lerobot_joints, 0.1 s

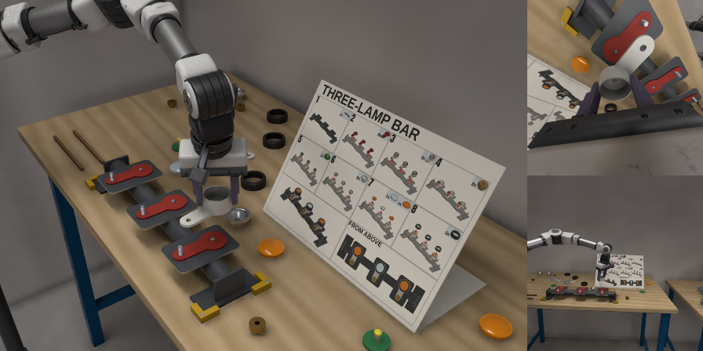R joints 37 109 112 71 68 88 23, 487 -549 137, 11 16 -98, -83 56 0, 51. Torso joints 683. Base. Camera 67 -1261 711, 50 68 -54, 80 -60 -1
{"j1.pos": 36.6, "j2.pos": 109.4, "j3.pos": 111.8, "j4.pos": 70.7, "j5.pos": 68.2, "j6.pos": 87.7, "j7.pos": 22.9, "grip.pos": 46, "t1.pos": 683.0, "forward.pos": 0.0, "left.pos": 0.0, "turn_left.pos": 0.0}

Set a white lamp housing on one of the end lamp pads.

{"j1.pos": 38.9, "j2.pos": 107.9, "j3.pos": 112.1, "j4.pos": 70.8, "j5.pos": 70.1, "j6.pos": 86.5, "j7.pos": 26.1, "grip.pos": 37, "t1.pos": 683.0, "forward.pos": 0.1, "left.pos": -0.2, "turn_left.pos": 0.0}
